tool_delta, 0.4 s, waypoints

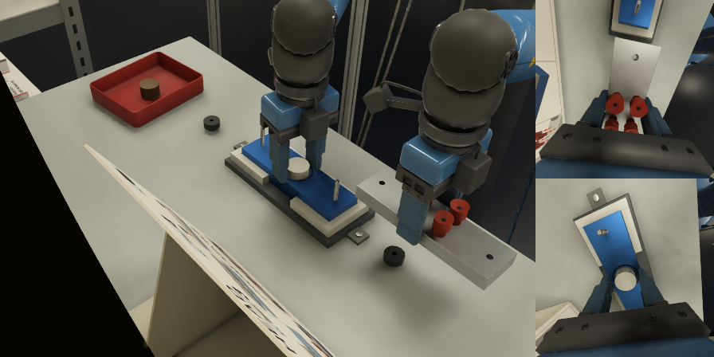R 47 556 646, 0 100 0, 86 0 50, 47. L 193 501 488, 0 100 0, 76 0 65, 56. Base. Camera 608, 1 67 74, 100 -1 0

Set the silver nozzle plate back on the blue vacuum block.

R506499449 L500500498500500500490 B500500500
